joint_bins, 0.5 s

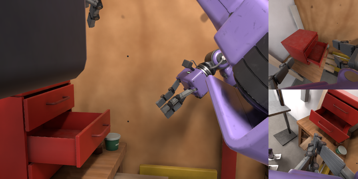R joints 56 51 -13 119 -95 76 -21, 540 -36 1137, 24 73 -63, 97 -23 10, 0. L joints 150 7 91 126 105 115 -101, 492 334 1401, 83 -25 -50, -22 -97 12, 128. Torso joints 488. Camera -78 529 1328, 81 -57 -15, -58 -82 0

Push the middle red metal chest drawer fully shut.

163 88 70 95 58 143 194 1 128 128 128 128 128 128 128 255 128
